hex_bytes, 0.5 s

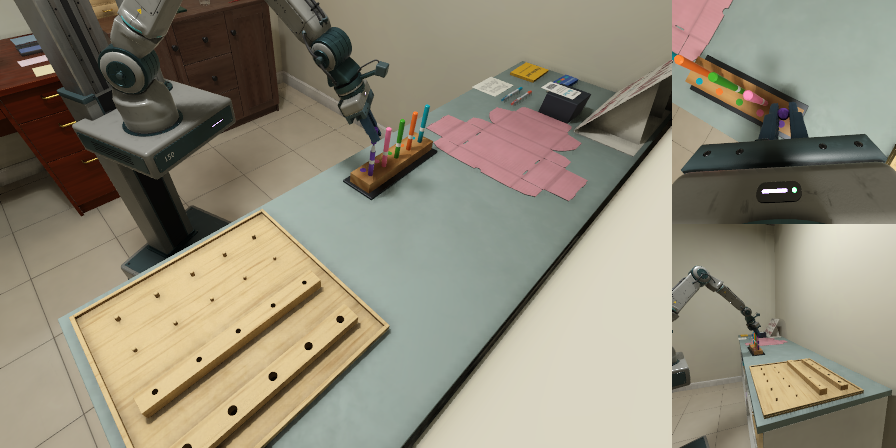R 107 489 758, 50 86 -12, -23 0 -97, 13. Camera 657, 1 73 68, 100 -2 0

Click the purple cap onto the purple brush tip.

75080E917800800800FEF
